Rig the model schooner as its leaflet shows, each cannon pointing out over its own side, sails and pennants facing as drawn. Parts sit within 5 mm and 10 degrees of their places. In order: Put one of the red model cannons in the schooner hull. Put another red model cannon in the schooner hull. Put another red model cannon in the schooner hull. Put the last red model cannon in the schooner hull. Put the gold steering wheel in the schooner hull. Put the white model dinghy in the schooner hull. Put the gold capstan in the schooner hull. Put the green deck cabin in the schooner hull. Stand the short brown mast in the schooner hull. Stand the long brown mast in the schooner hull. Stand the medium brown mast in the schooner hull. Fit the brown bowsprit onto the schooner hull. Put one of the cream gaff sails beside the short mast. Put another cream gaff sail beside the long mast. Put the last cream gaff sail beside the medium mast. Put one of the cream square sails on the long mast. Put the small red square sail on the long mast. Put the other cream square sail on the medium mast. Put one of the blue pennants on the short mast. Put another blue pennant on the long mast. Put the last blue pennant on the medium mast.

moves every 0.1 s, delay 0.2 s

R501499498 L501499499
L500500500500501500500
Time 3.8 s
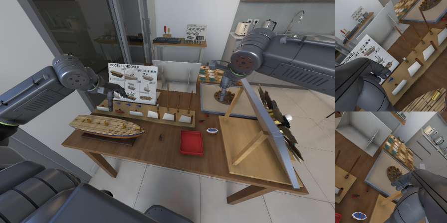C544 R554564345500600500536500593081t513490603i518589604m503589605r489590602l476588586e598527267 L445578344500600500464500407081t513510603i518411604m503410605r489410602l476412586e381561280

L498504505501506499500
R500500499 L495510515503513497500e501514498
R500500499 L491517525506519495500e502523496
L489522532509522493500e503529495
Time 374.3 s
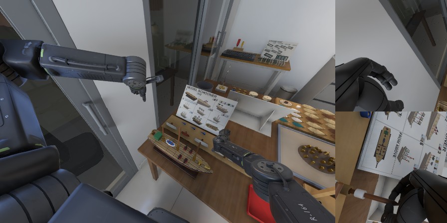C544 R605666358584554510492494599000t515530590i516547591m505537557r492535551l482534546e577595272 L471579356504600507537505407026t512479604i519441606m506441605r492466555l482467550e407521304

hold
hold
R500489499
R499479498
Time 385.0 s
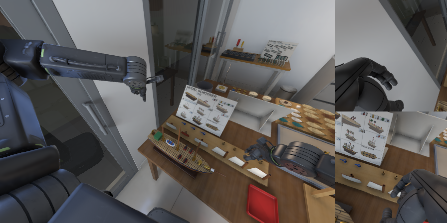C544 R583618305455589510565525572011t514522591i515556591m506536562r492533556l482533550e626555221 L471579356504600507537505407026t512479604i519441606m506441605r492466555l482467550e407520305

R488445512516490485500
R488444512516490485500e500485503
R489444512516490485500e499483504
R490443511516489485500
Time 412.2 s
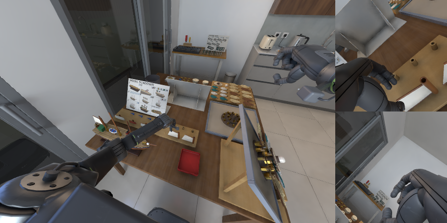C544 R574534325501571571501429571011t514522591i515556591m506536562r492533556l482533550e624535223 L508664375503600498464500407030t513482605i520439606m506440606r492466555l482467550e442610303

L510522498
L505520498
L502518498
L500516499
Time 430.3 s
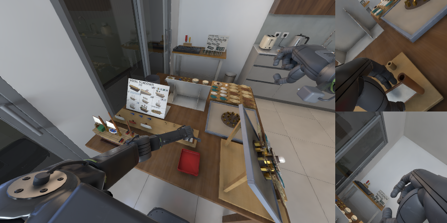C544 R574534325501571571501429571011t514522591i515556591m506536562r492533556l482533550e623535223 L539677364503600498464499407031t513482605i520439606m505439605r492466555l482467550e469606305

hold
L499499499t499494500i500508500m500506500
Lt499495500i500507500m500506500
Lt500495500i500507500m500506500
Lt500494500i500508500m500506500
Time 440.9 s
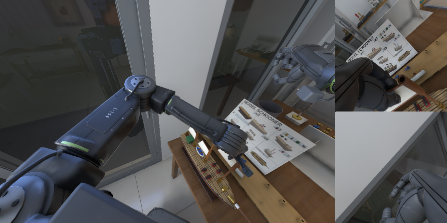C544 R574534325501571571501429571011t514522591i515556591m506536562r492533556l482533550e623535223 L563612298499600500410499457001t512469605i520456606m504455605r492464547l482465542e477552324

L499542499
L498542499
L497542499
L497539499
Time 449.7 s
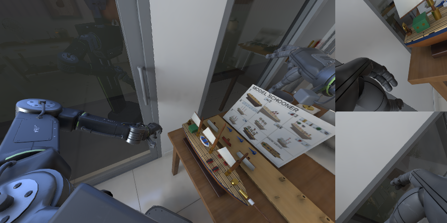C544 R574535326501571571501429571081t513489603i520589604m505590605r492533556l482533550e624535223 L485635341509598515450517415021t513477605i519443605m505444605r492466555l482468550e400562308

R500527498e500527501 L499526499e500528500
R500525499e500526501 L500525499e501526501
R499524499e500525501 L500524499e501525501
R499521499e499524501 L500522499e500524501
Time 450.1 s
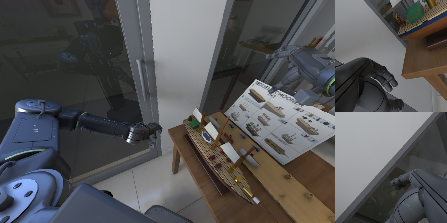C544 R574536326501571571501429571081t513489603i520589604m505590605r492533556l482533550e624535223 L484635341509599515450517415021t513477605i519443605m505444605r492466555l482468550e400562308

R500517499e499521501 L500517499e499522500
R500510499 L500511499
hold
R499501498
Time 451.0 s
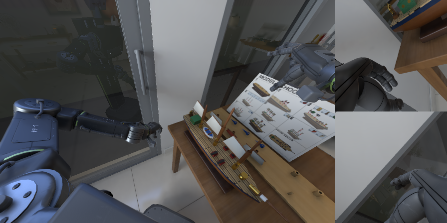C544 R574534326501571571501429571081t513489603i520589604m505590605r492533556l482533550e624535224 L485633341509598515450517415021t513477605i519443605m505444605r492466555l482468550e400562308

R506533517493509507500t500511501i500488501m500487500
R509542522491512509500t500512500i500489499m500487500
R511550526490514510500t500512500i500490499m500488500
R511553528489515510500t500503500i500499500m500498500e493509533
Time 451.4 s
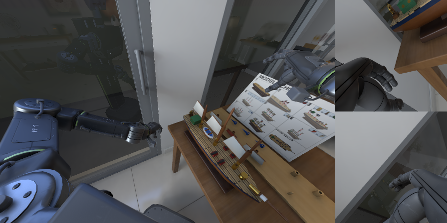C544 R575539329502574568508432573071t513497605i520580606m505581605r492533556l482533550e623536227 L485633341509598515450517415021t513477605i519443605m505444605r492466555l482468550e400562308

R511555530489515510500t500509500i500496501m500494500r500501498l500500499e491509535
R511555531489515511500t500502500i500499500m500500501r500501500l500500501
R511555530488515511500t500506500i500496500m500497500r500500499l500499500
R510555529488516511500t500501500i500499500r500500501l500500501
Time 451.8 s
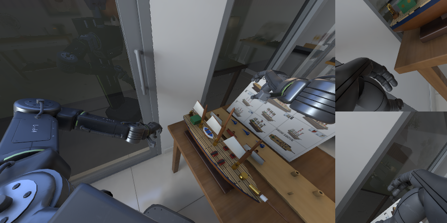C544 R579557338503582557528444578054t513506605i520573606m505572605r492534555l482533550e621539237 L485633341509598515450517415021t513477605i519443605m505444605r492466555l482468550e400562308

R510555528488516511500t500502500i500499500e484514536
R509554527489516511500t500499500i500499500
R509554526489516511500
R508555525489516511500i500499500
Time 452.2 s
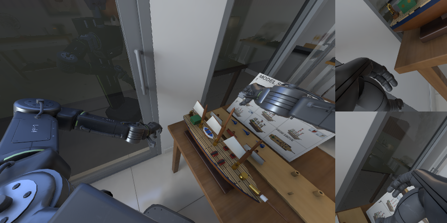C544 R582577348500589545549461578046t513511605i520570605m505569605r492534555l482533550e617544249 L485633341509598515450517415021t513477605i519443605m505444605r492466555l482468550e400562308

R508557523489515511500
R508558521489515511500e477522530
R507558518490514510500 L500499499
R506555516492512508500
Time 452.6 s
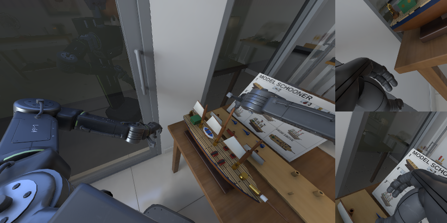C544 R585596357495594532567479571047t513510605i520569605m505569605r492534556l482533550e611551260 L485633341509598515450517415021t513477605i519443605m505444605r492466555l482468550e400562308

R505546511494509506500
R504535507
R503520503
hold
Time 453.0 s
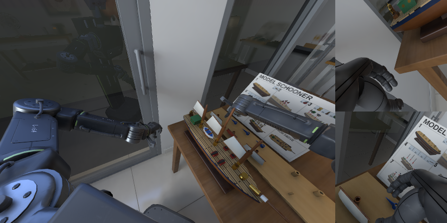C544 R587615362489597523578494562047t513510605i520569605m505569605r492534556l482533550e603559268 L485633341509598515450517415021t513477605i519443605m505444605r492466555l482468550e400562308

R501502499
hold
hold
R496505504
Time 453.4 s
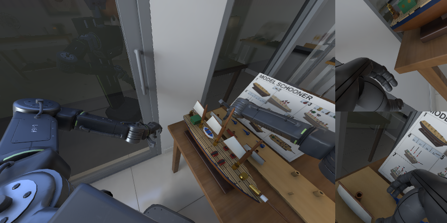C544 R588620363488597522579496561047t513510605i520569605m505569605r492534556l482533550e602562270 L485633341509598515450517415021t513477605i519443605m505444605r492466555l482468550e400562308

R492511509
R489517511
R491520510
R494521506
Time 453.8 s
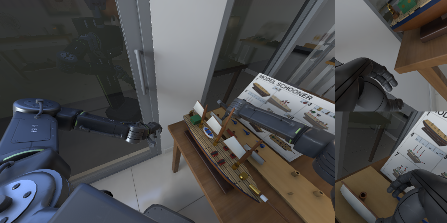C544 R586623366488597522579496561047t513510605i520569605m505569605r492534556l482533550e600563271 L485633341509598515450517415021t513477605i519443605m505444605r492466555l482468550e400562308

R497520503e488509508 L500499499
R499518500
R499515500
R499510499
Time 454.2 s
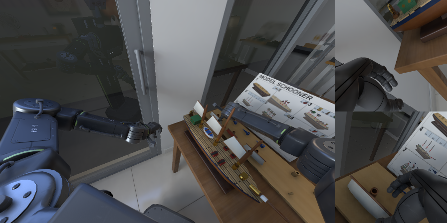C544 R584630368488597522579496561047t513510605i520569605m505569605r492534556l482533550e595567274 L485633341509598515450517415021t513477605i519443605m505444605r492466555l482468550e400562308

hold
hold
hold
hold
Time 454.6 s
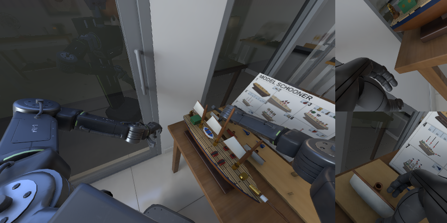C544 R584634368488597522579496561047t513510605i520569605m505569605r492534556l482533550e594569275 L484633341509598515450517415021t513477605i519443605m505444605r492466555l482468550e400562308

Rt500505500i500495500m500495500
hold
Ri500495500m500495500
Rt500504500i500495500m500495500
Rt500504500i500495500m500495500
Rt500504500i500495500m500495500
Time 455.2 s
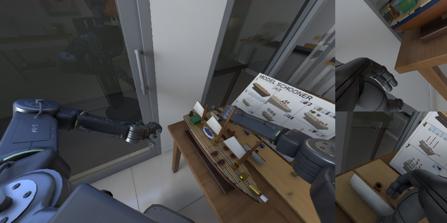C544 R584634368488597522579496561037t513514605i520564605m505564605r492534556l482533550e594569275 L484633341509598515450517415021t513477605i519443605m505444605r492466555l482468550e400562308

Rt500504500i500495500m500495500
Rt500505500i500494500m500495500
Rt500505500i500494500m500495500
Rt500505500i500494500m500495500
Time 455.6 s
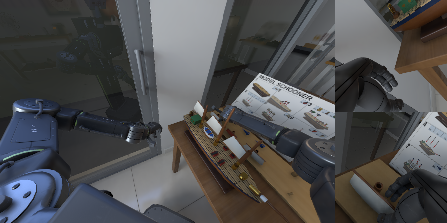C544 R584634368488597522579496561027t513519605i520558606m505558605r492534556l482533550e594569275 L484633341509598515450517415021t513477605i519443605m505444605r492466555l482468550e400562308

Rt500505500i500494500m500495500
Rt500505500i500494500m500495500
Rt500505500i500494500m500495500
Rt500505500i500494500m500495500
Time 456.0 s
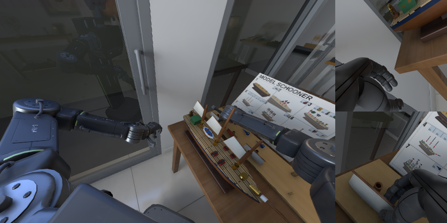C544 R584634368488597522579496561016t513524605i520551606m505552605r492534556l482533550e594569275 L484633341509598515450517415021t513477605i519443605m505444605r492466555l482468550e400562308

Rt500505500i500495500m500495500
Rt500501500i500498499m500495500
Rt500507498i499495498m500499499r500500499l500500499
Rt501513495i498493497m500497497r500500497l500500498
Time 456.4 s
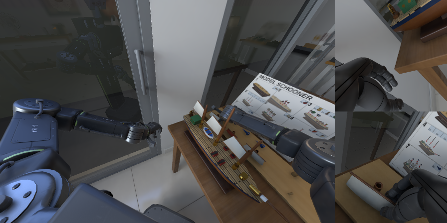C544 R584634368488597522579496561004t513529605i520545606m505545605r492534556l482533550e594569275 L484633341509598515450517415021t513477605i519443605m505444605r492466555l482468550e400562308

Rt502517493i498491496m499496496
Rl501500498
Ri497490496m499494497r500500498l501501498
Rt502515495r500500498
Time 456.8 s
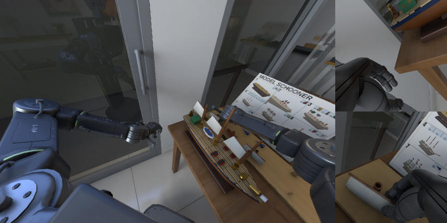C544 R584634368488597522579496561002t513530604i521544606m505544604r492534553l482533549e594569275 L484633341509598515450517415021t513477605i519443605m505444605r492466555l482468550e400562308

R500498499r500500498l500500498
R500491498
R500482497m500495498r500500498l500500498
R498477494500498500500
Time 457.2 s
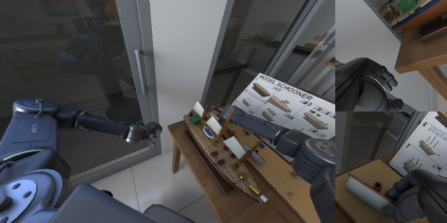C544 R584634368488597522579496561001t513530604i520544606m504544604r492534551l483534547e594569275 L484633341509598515450517415021t513477605i519443605m505444605r492466555l482468550e400562308

R495474490500494500500r500500498l500500498
R491469484500488500500
R489462478499484501500
R487454474499480501500r499501499l500501499e528472477
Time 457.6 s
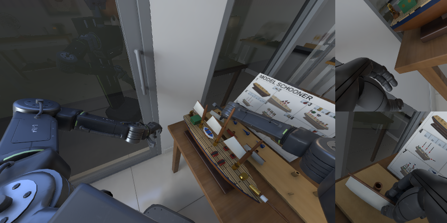C544 R583627367488597522578495563001t512530604i520544606m505544605r492534549l482534545e597566273 L484633341509598515450517415021t513477605i519443605m505444605r492466555l482468550e400562308

R486448471499478501500
R485445469499476501500
R486443468499476501500
R486442468498476501500r500501499l500501500
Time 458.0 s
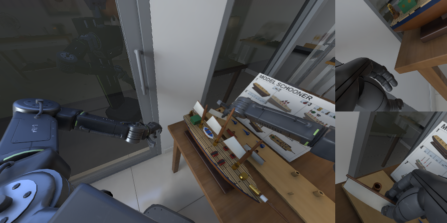C544 R579613359483597519563496578001t512530604i520544606m505544605r491535548l482534543e606557266 L484633341509598515450517415021t513477605i519443605m505444605r492466555l482468550e400562308

R486442468498476501500e516471474
R486443468498476501500
R487443468499476501500
R487442468499476501500
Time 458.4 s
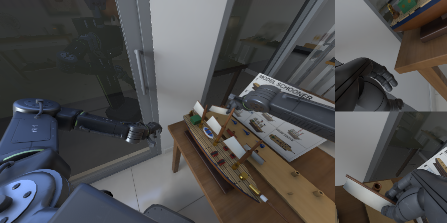C544 R574594348479597512539497592001t512530604i520544606m505544605r491535547l482535543e614548256 L484633341509598515450517415021t513477605i519443605m505444605r492466555l482468550e400562308

R488441468499475501500
R488442469499475501500
R489444470499476501500
R489447470499476501500e501485491
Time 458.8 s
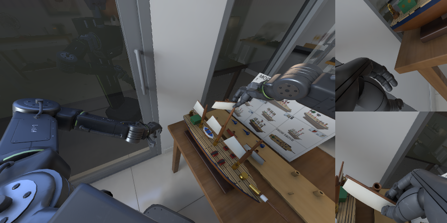C544 R569574338476597505513498599001t512530604i520544606m505544605r491536547l481535543e617541248 L484633341509598515450517415021t513477605i519443605m505444605r492466555l482468550e400562308

R489451470498476501500e500486493
R489456471498476500500
R491463473499478500500t503516494r500501500
R493473478499482501500
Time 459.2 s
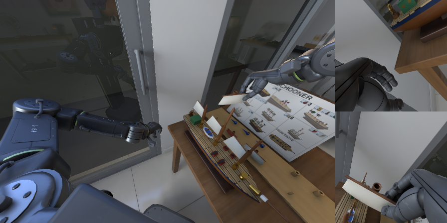C544 R565556328475597497485499599001t512530604i520544606m505544605r491536547l481535543e618536244 L484633341509598515450517415021t513477605i519443605m505444605r492466555l482468550e400562308

R496483484499487501500e499494498
R498491490e499494498
hold
hold
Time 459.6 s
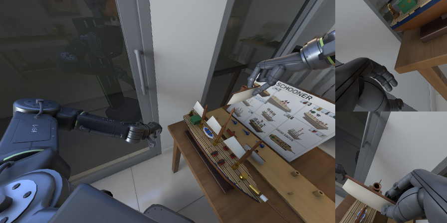C544 R563547320476597491465500594001t512530604i520544606m505544605r491536547l481535543e618534243 L484633341509598515450517415021t513477605i519443605m505444605r492466555l482468550e400562308

R500499499500499500500
hold
hold
hold
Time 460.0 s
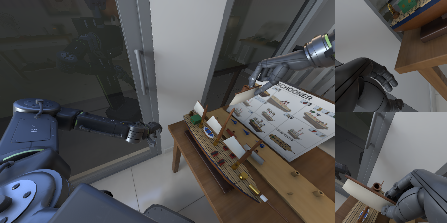C544 R563545319476597490461500592001t512530604i520544606m505544605r491536547l481535543e618533243 L484633341509598515450517415021t513477605i519443605m505444605r492466555l482468550e400562308

R500507499500501501500
R500514500
R500519501501502501500
R501520501
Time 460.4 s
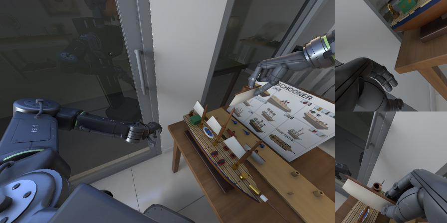C544 R563546319476597490460500592001t512530604i520544606m505544605r491536547l481535543e618533243 L484633341509598515450517415021t513477605i519443605m505444605r492466555l482468550e400562308

R501519500
R500518499
R500522498
R501527498
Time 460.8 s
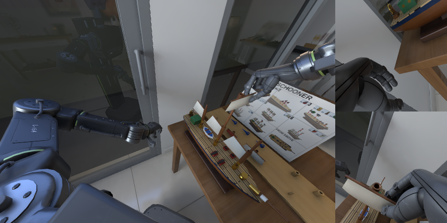C544 R563553320475596491462499592001t512530604i520544606m505544605r491536547l481535543e619536242 L484633341509598515450517415021t513477605i519443605m505444605r492466555l482468550e400562308

R500535498
R500541499e505514494
R500544499
R500543500
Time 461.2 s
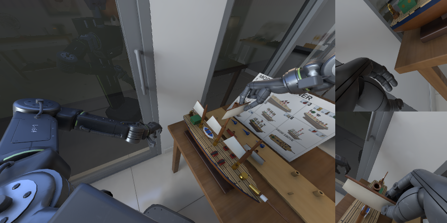C544 R563562319475596491462499593001t512530604i520544606m505544605r491536547l481535543e621540240 L484633341509598515450517415021t513477605i519443605m505444605r492466555l482468550e400562308

R500535499t504516494i497489496
R500526499
R501514498
hold
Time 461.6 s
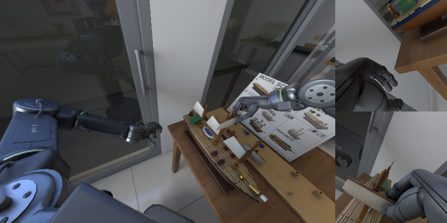C544 R563577320475596491462499592001t513530604i520544606m505544605r491536547l481535543e622545239 L484633341509598515450517415021t513477605i519443605m505444605r492466555l482468550e400562308

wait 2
Rt503512496i498492497m500496498
Rt501504499i499497499m500499499
Rt500499500i500501500m500501500
Rt500499500i500501500m500501500
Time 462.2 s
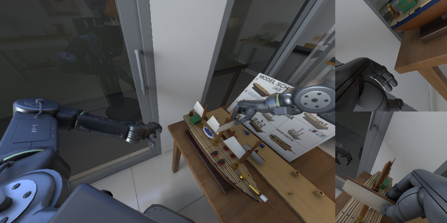C544 R563580319475596491462499593001t513530604i520544606m505544605r491536547l481535543e622547239 L484633341509598515450517415021t513477605i519443605m505444605r492466555l482468550e400562308

Rt500499500i500502500m500502500
Rt500498500i500502500m500503500
Rt500495500i499507500m500506500r500499501l500499501
Rt500490500i500514500m500511500r500500503
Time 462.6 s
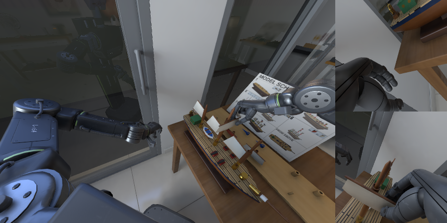C544 R563580319475596491462499593005t512528605i520545606m505546605r491536547l481535543e622547239 L484633341509598515450517415021t513477605i519443605m505444605r492466555l482468550e400562308

Rt500486499i500517499m500515500r500499504l500499502
Rt500485499i500517499m500516500r500497504l501499505
Rt500491500r500498504l501499504
Ri500505500r500499504
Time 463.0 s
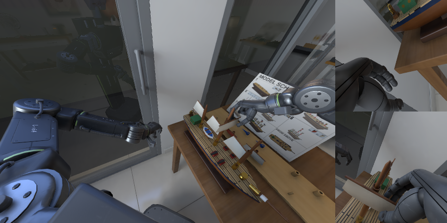C544 R563580319475596491462499593027t512519605i520558606m505557605r492536550l481534544e622547239 L484633341509598515450517415021t513477605i519443605m505444605r492466555l482468550e400562308

Rl500500501
Rl500500501
Rr500500501l500500501
hold
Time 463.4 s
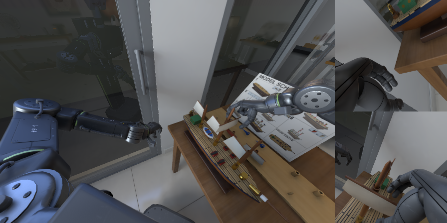C544 R563580319475596491462499593046t512510605i520569605m505568605r492534555l482533549e622547239 L484633341509598515450517415021t513477605i519443605m505444605r492466555l482468550e400562308

R499498499
R500490500
R500480500
R502475500500502500500
R504475500500505500500
R508477501500511500500
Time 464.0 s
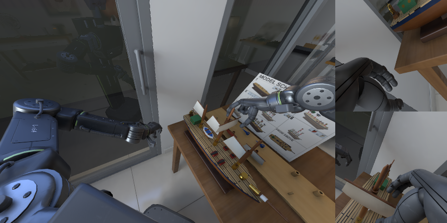C544 R563577320475596491462499593046t512510605i520569605m505568605r492534555l482533549e622546239 L484633341509598515450517415021t513477605i519443605m505444605r492466555l482468550e400562308

R513477502501516500500
R518480503501520500500
R521486504501522499500e501488491
R522494506500524499500
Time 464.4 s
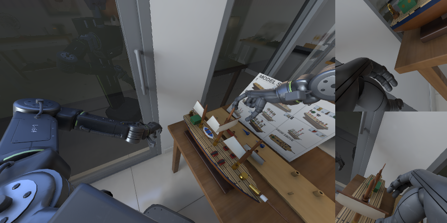C544 R566569320474596494472499596046t512510605i520569605m505568605r492534555l482533549e622543238 L484633341509598515450517415021t513477605i519443605m505444605r492466555l482468550e400562308

R523502508501524499500
R524510509501525499500
R525518509501524499500
R525525509501524499500
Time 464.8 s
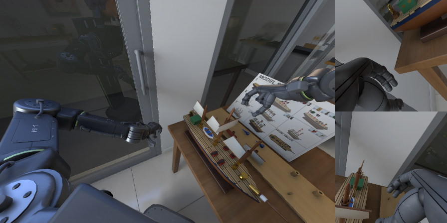C544 R573566323474597501499499600046t512510605i520569605m505568605r492534555l482533549e622540235 L484633341509598515450517415021t513477605i519443605m505444605r492466555l482468550e400562308

R524532509501524499500
R524539509501525499500
R523545509500525499500
R523553508500525499500e499515509
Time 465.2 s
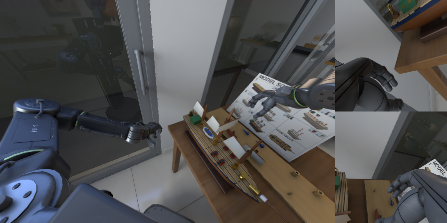C544 R582574327476597509527498596046t512510605i520569605m505568605r492534555l482533549e623542234 L484633341509598515450517415021t513477605i519443605m505444605r492466555l482468550e400562308

R524559507501524499500e498518511
R523564507501523499500e498523512
R522565507501522499500e496525516
R520566506500521499500e494527517
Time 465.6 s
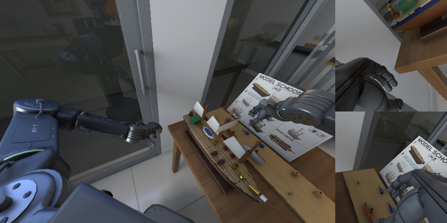C544 R590591330480597515554498584046t512510605i520569605m505568605r492534555l482533549e623547236 L484633341509598515450517415021t513477605i519443605m505444605r492466555l482468550e400562308

R517563506501519499500e493526518
R513553504501515499500
R508540501501510499500
R504524499500506499500
